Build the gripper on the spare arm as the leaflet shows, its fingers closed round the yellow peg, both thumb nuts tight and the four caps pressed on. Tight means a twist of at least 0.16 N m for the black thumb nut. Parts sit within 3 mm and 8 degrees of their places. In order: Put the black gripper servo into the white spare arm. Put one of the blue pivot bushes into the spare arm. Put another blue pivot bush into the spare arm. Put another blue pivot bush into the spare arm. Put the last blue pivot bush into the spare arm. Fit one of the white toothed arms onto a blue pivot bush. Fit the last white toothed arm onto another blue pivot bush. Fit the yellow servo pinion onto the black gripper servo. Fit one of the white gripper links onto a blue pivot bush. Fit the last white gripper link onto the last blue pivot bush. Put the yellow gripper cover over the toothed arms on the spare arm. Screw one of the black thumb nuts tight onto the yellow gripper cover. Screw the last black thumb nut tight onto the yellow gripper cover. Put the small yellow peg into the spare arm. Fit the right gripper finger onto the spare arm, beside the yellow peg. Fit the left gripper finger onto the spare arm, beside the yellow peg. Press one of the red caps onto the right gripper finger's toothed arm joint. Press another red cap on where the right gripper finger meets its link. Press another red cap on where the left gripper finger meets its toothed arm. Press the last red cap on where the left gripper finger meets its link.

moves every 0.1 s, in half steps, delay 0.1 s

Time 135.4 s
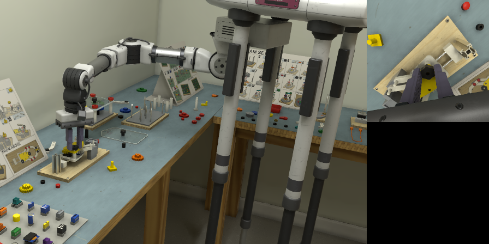C519 R420645573498600500412498452023e452579658

R500502502500626500500
R500502502500626500500
R500502502500626500500
R500502502500626500500
R500502502500626500500
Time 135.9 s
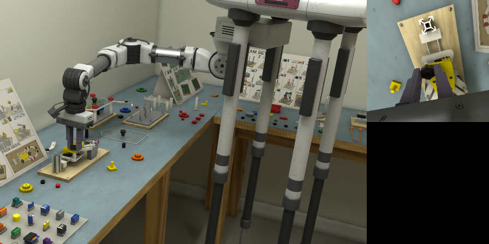C519 R420645573499600501417499556023e452578657

R502502502500626500500
R502502502500626500500
R502502502500626500500
R502502500500626500500
R502502500500626500500e500508502
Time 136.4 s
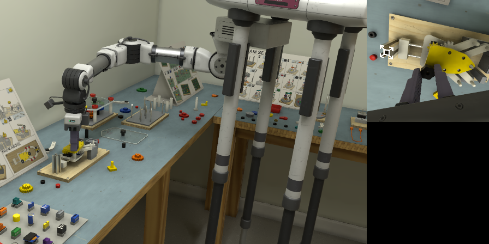C519 R420645573499600501512499599023e452577657

R502502500500626500500
R502502500500626500500
R502502500500626498500
R500502500500626498500
R500500500500618500500
